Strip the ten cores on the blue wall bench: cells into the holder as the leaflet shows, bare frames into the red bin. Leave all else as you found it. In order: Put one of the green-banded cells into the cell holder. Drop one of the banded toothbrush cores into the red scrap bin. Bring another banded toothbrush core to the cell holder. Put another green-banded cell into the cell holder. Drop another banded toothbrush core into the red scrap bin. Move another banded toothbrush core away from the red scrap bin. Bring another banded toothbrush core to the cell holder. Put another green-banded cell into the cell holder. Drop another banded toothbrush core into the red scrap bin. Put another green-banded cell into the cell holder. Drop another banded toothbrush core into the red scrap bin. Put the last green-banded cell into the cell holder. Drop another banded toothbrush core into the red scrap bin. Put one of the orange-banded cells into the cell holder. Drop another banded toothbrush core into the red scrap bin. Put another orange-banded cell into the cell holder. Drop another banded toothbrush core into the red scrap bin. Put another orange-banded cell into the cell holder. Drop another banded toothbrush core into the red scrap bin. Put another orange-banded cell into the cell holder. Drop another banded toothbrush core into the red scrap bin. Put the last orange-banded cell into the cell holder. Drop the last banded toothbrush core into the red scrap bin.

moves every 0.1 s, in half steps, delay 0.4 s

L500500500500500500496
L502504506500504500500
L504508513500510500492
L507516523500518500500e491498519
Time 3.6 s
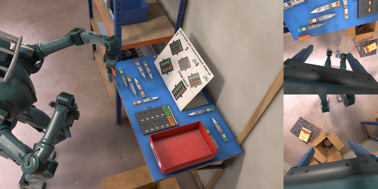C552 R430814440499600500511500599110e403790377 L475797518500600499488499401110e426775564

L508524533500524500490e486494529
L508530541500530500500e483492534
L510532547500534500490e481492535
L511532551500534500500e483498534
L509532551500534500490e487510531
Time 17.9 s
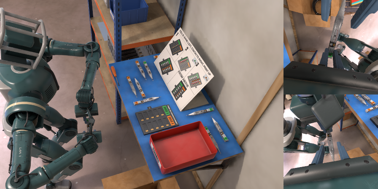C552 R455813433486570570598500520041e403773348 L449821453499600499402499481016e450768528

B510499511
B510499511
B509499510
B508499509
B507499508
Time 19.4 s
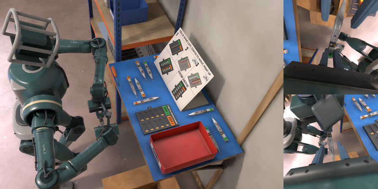C552 R471813441480570568596500529041e426773352 L463821462499600499404499472016e457768536

B502500503
B502500503
B503500504
B504499504
B505499505
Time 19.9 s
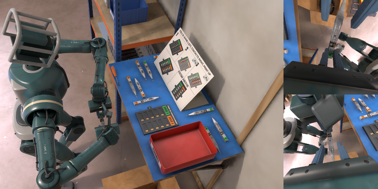C552 R472814442479570568596500529041e428773352 L464821462499600499404499471016e457768536

B505499505
B505500506
B505500506
B505500506
B505499506
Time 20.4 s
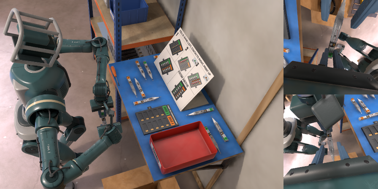C552 R475813444478570568595500531041e432773353 L466821464499600499405499470016e458768538

B505499506
B505499506
B505499505
B505500505
B504500505
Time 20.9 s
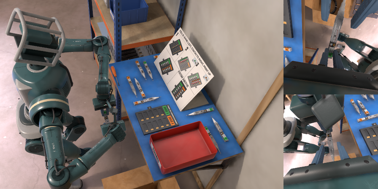C552 R478813446477570567594500533041e437773355 L469821466499600499405499468016e460768540

B504500504
B503499503
B502499503
B502500503
hold
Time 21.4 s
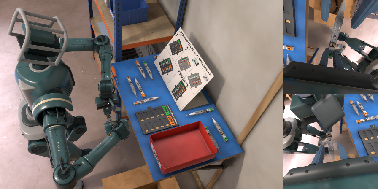C552 R481813448476570567594500535041e441773356 L472821468499600499406499466016e461768542

hold
hold
hold
hold
hold
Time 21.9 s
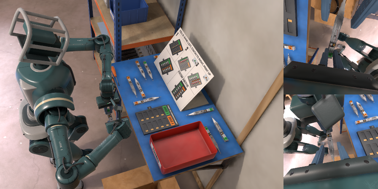C552 R482813449475570567594500535041e444773357 L473821469499600499406499465016e461768542

B502501497
B510506488
B521513475
B533520461
B542525450
B549529442
B553531438
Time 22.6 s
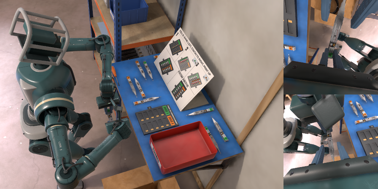C552 R483813449476570567594500534041e443773358 L474821468499600499406499467016e463768543

B553530438
B550528441
B543525448
B534520458
B524514470
